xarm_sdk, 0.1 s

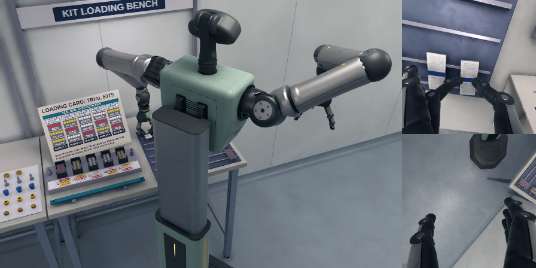R 411 -314 399, 0 0 -100, 0 100 0, 126, tips 0 -75 145, 23 74 147, 0 74 147, -23 74 147. L 309 564 30, 0 0 -100, -88 48 0, 15, tips 0 14 145, 23 -95 136, 0 -19 147, -23 -91 138. Base. Camera -956 -644 1312, 67 44 -60, 56 -83 1
right.set_servo_cartesian([411.4, -313.6, 398.7, 180.0, -0.1, 180.0])
right.set_gripper_position(850)
right.move_thumb(0.0, -75.3, 145.1)
right.move_index(23.0, 73.6, 146.7)
right.move_middle(0.0, 73.6, 146.7)
right.move_ring(-23.0, 73.6, 146.7)
left.set_servo_cartesian([309.1, 563.5, 29.8, -179.8, 0.1, -118.5])
left.set_gripper_position(104)
left.move_thumb(0.0, 14.2, 144.8)
left.move_index(23.0, -95.2, 135.6)
left.move_middle(0.0, -18.9, 146.6)
left.move_ring(-23.0, -91.4, 138.4)
base.move(0.0, 0.0, 0.0)

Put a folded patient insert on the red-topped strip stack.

right.set_servo_cartesian([411.3, -313.3, 398.8, 180.0, 0.0, 180.0])
left.set_servo_cartesian([308.6, 564.0, 30.8, -179.8, 0.0, -118.5])
left.set_gripper_position(4)
left.move_thumb(0.0, 1.0, 139.0)
left.move_index(23.0, -89.2, 139.6)
left.move_middle(0.0, 2.8, 137.7)
left.move_ring(-23.0, -88.4, 140.3)
base.move(0.2, 0.0, 0.0)
